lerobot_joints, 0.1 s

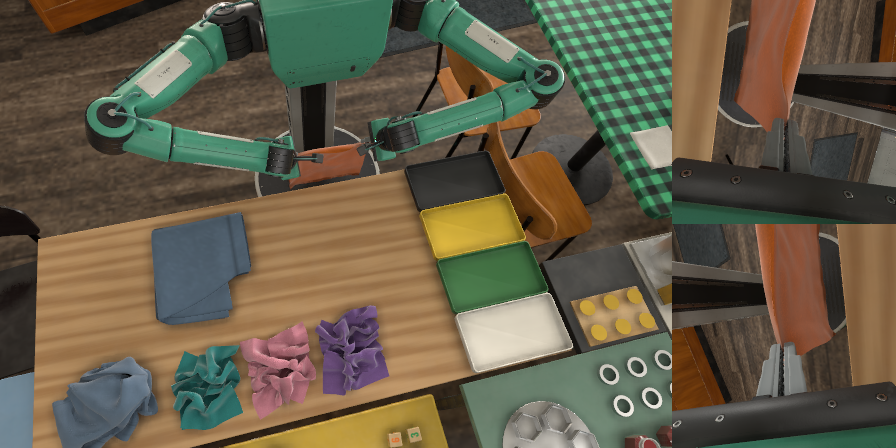R joints 104 47 -122 130 -59 61 -21, 314 -143 156, -51 27 -82, 85 0 -53, 3. L joints 86 40 -102 127 -66 68 -7, 315 74 157, -52 -26 -82, -84 0 54, 3. Torso joints 656. Base. Camera 1034 -239 1293, -39 13 -91, 25 97 3
{"right_j1.pos": 103.7, "right_j2.pos": 47.1, "right_j3.pos": -122.2, "right_j4.pos": 130.0, "right_j5.pos": -58.6, "right_j6.pos": 60.5, "right_j7.pos": -21.2, "right_grip.pos": 2, "left_j1.pos": 86.4, "left_j2.pos": 39.7, "left_j3.pos": -101.6, "left_j4.pos": 126.8, "left_j5.pos": -66.3, "left_j6.pos": 68.3, "left_j7.pos": -7.0, "left_grip.pos": 2, "t1.pos": 656.1, "forward.pos": 0.0, "left.pos": 0.0, "turn_left.pos": 0.0}

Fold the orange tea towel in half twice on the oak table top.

{"right_j1.pos": 101.6, "right_j2.pos": 45.6, "right_j3.pos": -122.1, "right_j4.pos": 125.2, "right_j5.pos": -58.3, "right_j6.pos": 61.3, "right_j7.pos": -24.5, "right_grip.pos": 3, "left_j1.pos": 85.3, "left_j2.pos": 38.9, "left_j3.pos": -102.5, "left_j4.pos": 122.0, "left_j5.pos": -66.1, "left_j6.pos": 69.1, "left_j7.pos": -11.2, "left_grip.pos": 3, "t1.pos": 659.4, "forward.pos": -0.1, "left.pos": 0.1, "turn_left.pos": 0.0}
